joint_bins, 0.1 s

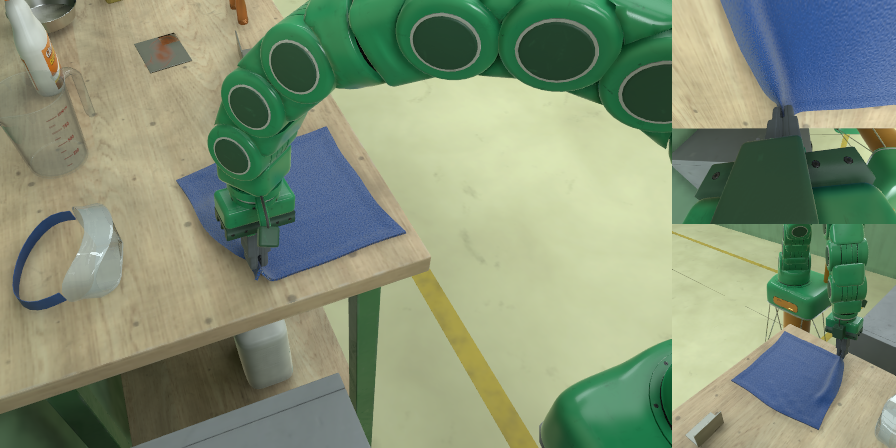R joints -43 11 -5 21 16 19 35, 462 501 49, -1 12 -99, 9 -99 -12, 4. Camera -78 571 728, 62 -22 -76, -36 -93 -2

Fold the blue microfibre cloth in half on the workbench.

129 125 136 132 127 125 117 0
